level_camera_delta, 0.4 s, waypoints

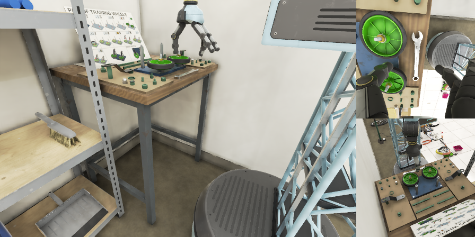R 53 104 846, 3 100 -2, 86 -3 -52, 110, tips 0 -71 176, 30 125 157, 0 62 178, -30 124 157. Base. Camera 1012, 2 49 87, 100 -3 0

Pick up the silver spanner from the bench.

R501508496500500500471t500513499i500500500m500481496r500500500 B500500500
